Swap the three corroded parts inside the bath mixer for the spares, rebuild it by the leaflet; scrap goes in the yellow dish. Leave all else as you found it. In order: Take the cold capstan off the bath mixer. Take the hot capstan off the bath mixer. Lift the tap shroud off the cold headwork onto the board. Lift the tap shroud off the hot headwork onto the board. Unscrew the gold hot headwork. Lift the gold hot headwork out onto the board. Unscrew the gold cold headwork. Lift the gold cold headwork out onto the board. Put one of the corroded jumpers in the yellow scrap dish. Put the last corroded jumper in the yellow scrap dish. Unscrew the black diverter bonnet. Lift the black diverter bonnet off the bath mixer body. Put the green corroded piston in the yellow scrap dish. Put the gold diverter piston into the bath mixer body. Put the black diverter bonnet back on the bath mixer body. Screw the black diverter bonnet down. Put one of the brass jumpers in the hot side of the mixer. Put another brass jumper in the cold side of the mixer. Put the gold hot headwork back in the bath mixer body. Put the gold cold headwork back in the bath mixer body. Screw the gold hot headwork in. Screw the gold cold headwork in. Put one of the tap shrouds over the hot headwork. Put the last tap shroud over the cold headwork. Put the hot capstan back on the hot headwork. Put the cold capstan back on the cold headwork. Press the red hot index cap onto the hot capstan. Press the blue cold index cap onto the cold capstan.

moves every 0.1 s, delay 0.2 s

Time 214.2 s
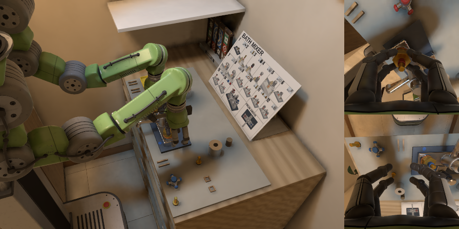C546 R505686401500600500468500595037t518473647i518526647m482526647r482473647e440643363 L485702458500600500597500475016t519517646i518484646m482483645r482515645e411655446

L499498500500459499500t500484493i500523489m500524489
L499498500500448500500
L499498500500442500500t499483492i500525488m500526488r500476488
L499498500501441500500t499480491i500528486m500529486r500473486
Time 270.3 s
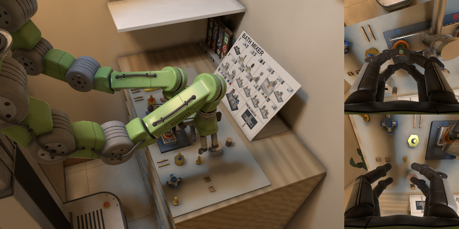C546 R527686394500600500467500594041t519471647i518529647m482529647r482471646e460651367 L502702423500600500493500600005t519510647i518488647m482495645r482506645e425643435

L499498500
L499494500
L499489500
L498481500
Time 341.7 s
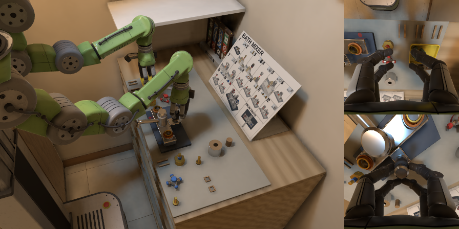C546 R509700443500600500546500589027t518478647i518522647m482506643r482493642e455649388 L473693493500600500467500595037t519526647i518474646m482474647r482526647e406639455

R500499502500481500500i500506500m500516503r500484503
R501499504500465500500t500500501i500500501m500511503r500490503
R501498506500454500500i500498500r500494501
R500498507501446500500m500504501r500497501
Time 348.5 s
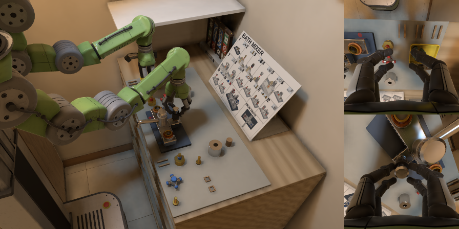C546 R507700449500600500405500531025t519480647i518521647m482515645r482484645e455644392 L473693493500600500467500595037t519526647i518474646m482474647r482526647e406639455

R505498493500552499500t500516493i500475489m500494497r500506497
R504498492500556499500t500512495i500480492m500499500r500501500
R503498491500557500500t500510496i500483494m500502501r500499501
R502498490500557500500t500509497i500485495m500503501r500498501
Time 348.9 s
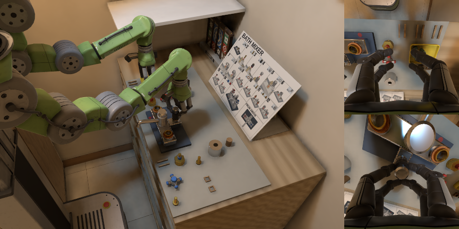C546 R509700447500600500444501583024t519481646i518520646m482505641r482493641e456645391 L473693493500600500467500595037t519526647i518474646m482474647r482526647e406639455

R500499490500558500500m500502501r500498501
R498499490500554500500
R497499491500547500500
R498499494500531500500t500505499i500493498r500501500
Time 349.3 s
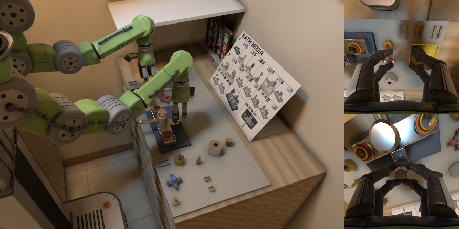C546 R509700443500600500533500594025t518480646i518521647m482508642r482491642e455648389 L473693493500600500467500595037t519526647i518474646m482474647r482526647e406639455

R499499497500511500500t500499500i500499500r500501500
R500499500500489500500t500499500i500501500m500501500r500499500
R501499502500471500500t500498500i500502500m500502500r500498500
R501499504500457500500t500498500i500502500m500503500r500497500
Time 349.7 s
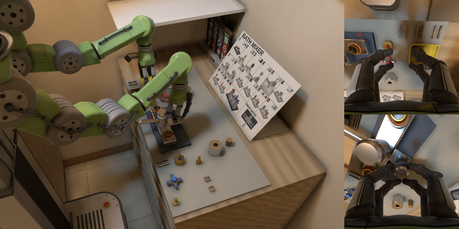C546 R509700443500600500551500586028t518478647i518522647m482508642r482491642e455649388 L473693493500600500467500595037t519526647i518474646m482474647r482526647e406639455

R500499507500448500500t500497499i500503499m500504500r500496500
R499499508500444500500t500496499i500505499m500512502r500488502
R497499508501443500500t500499500i500501500m500511504r500490504
R495499506501443500500t500504500i500496500m500505504r500495504
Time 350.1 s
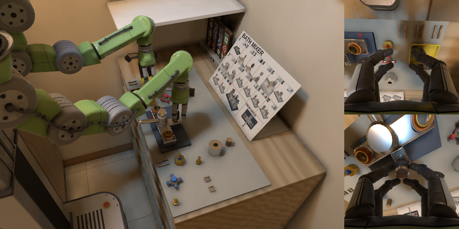C546 R510700445500600500493500600033t518475646i518525647m482512642r482488642e456646390 L473693493500600500467500595037t519526647i518474646m482474647r482526647e406639455

R494499505500443500500t500504500i500496500
R494499504500447500500t500504500i500495500
R493499502500453500500t500504500i500495500
R495499501500469500500t500509497i500485495m500486495r500514495
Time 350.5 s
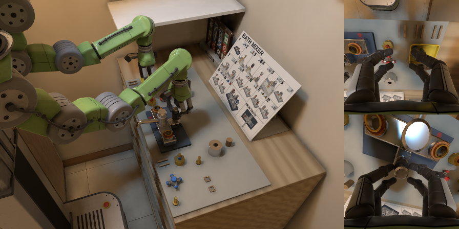C546 R508700449500600500416500554029t518478646i518523647m482519646r482481647e455644392 L473693493500600500467500595037t519526647i518474646m482474647r482526647e406639455

R498499499500489500500t500520491i500470486m500471485r500530485
R501499498501511500500t500527486i500462479m500465479r500535479
R504499497501529500500t500522490i500468484m500481489r500520489
R505498496500543500500t500520492i500470487m500484493r500516493
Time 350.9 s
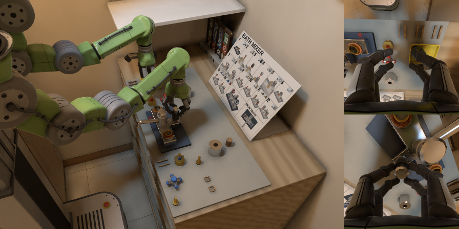C546 R506701449500600500405500531024t519480646i518520646m482505641r482495641e455644392 L473693493500600500467500595037t519526647i518474646m482474647r482526647e406639455

R505498494500552500500t500518493i500472488m500487494r500514494
R505498493500556499500t500517494i500474490m500488495r500512495
R504498491499557500500t500515495i500477492m500490496r500510496
R502498490500557500500t500513496i500481493m500493497r500507497
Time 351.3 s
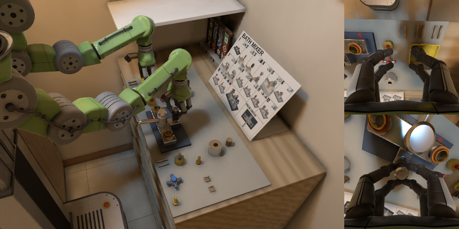C546 R509701447500600500444500583024t519480646i518520646m482505642r482495642e456646391 L473693493500600500467500595037t519526647i518474646m482474647r482526647e406639455

R500499490500558500500t500511496i500483494m500496498r500504498
R499499490500554500500t500508497i500487496m500499500r500501500
R498499491500547500500t500506498i500491497m500502501r500498501
R498499494500531500500t500503499i500496499m500501500r500499500
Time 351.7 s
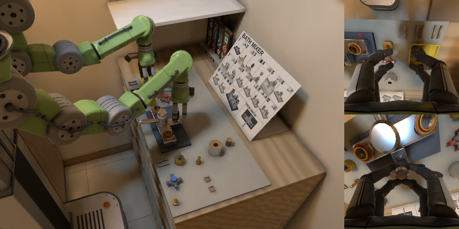C546 R509700444500600500524500597025t519480646i518520647m482506642r482494643e455648389 L473693493500600500467500595037t519526647i518474646m482474647r482526647e406639455

R499499497500511500500t500501500i500499500m500499499r500501499
R501499499500489500500t500499500i500501500m500500499r500501499
R502499502500471500500i500501500m500501500r500499500
R501500505500457500500t500498499i500502499m500502500r500498500
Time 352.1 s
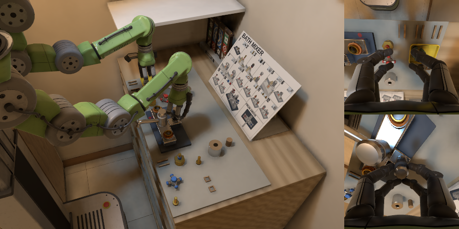C546 R509700443500600500555500584028t519478647i518522647m482507643r482493643e455649388 L473693493500600500467500595037t519526647i518474646m482474647r482526647e406639455

R500500507500448500500t500497499i500503499m500503500r500497500
R499499507500444500500t500494500i500506500m500514502r500485502
R497498507500443500500t499499500i500502500m500513503r500487503
R495499506500443500500t499504500i500496500m500507503r500493503
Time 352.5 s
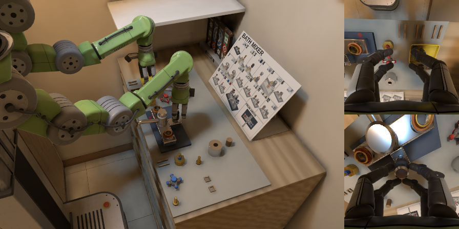C546 R510701445500600500493500600033t519475646i518524646m482510643r482490643e456646390 L473693493500600500467500595037t519526647i518474646m482474647r482526647e406639455

R494500505500443500500t500504500i500495500m500501502
R493500504501447500500t500504500i500495500
R493499503501454500500t500504500i500495500
R495499501500469500500i500501500
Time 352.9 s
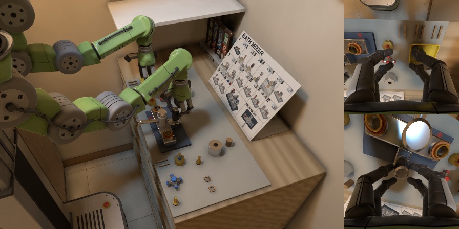C546 R508701448500600500421500561030t518477646i518523647m482520646r482480646e455644392 L473693493500600500467500595037t519526647i518474646m482474647r482526647e406639455

R498499499500489500500t500507498i500488496m500488496r500512496
R501499498500511500500t500519492i500470486m500471486r500529486
R503499497500529500500t500528486i500458476m500462477r500539477
R505498495500543499500t500524488i500464481m500477486r500524486
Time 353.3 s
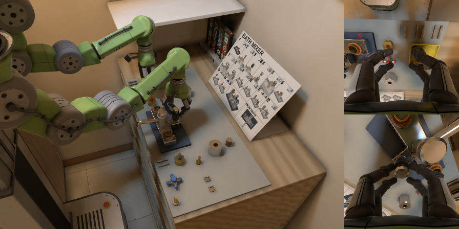C546 R507701449500600500405500531026t518479646i518521646m482513644r482487645e455644392 L473693493500600500467500595037t519526647i518474646m482474647r482526647e406639455

R505498493500552499500t500522491i500468485m500482491r500518491
R504498492500556500500t500518493i500472488m500486494r500514494
R503498491500557500500t500516494i500475490m500489496r500511495
R502498490500557500500t500514495i500479492m500492497r500508496
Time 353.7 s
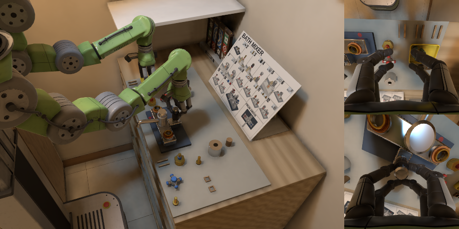C546 R509701447500600500444500583023t518480646i518520646m482505641r482495642e456645391 L473693493500600500467500595037t519526647i518474646m482474647r482526647e406639455

R500498489500557500500t500511496i500483494m500495498r500505498
R498498490500553500500t500505499i500491498m500497499r500503499
R497498492500547500500t500500499i500499500m500499500r500501500
R498499494500532500500t500499500i500500499m500501500r500500499
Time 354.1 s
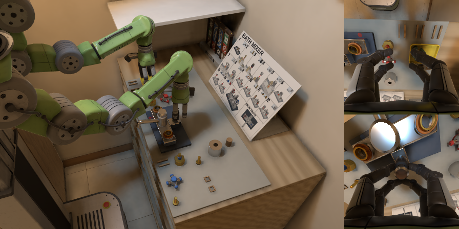C546 R509701444500600500524500597025t518480646i518520646m482506642r482494643e455648389 L473693493500600500467500595037t519526647i518474646m482474647r482526647e406639455

R498499496500515500500t500499499i500501499m500501499r500499499
Rt500499499i500502499m500502499r500498499
Rt500497500i500503500m500503500r500497500
Rt500494501i500507500m500514503r500486503
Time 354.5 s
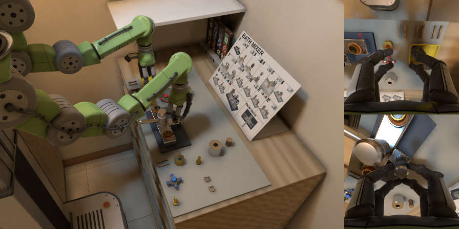C546 R509701442500600500559500581029t518478646i518523646m482508642r482493642e454649388 L473693493500600500467500595037t519526647i518474646m482474647r482526647e406639455

R499500499500499500500t500495501i500505501m500516504r500484504
R500500499500497500500t500498500i500502500m500514503r500485503
R500499499500493500500m500508502r500491502
R501499501500480500500i500499500m500505501
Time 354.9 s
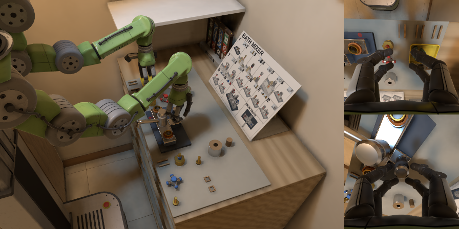C546 R509701442500600500558500581040t518472646i518528647m482521645r482480645e455649388 L473693493500600500467500595037t519526647i518474646m482474647r482526647e406639455

R501499504500466500500
R500499506500454500500r500499500
R500499507500446500500r500499500
R499499508500443500500
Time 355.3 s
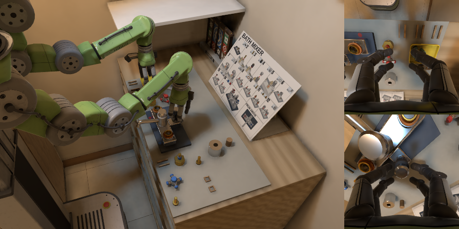C546 R509701444500600500525500597039t518473646i518527647m482527647r482474647e455647389 L473693493500600500467500595037t519526647i518474646m482474647r482526647e406639455

R497499507501443500500t500502501i500497500m500497500r500503500
R494499506501443500500t500504501i500495500m500495500r500505500
R494499505500444500500t500504500i500495500m500495500
R493499503500449500500t500506500i500495500m500495500r500505500
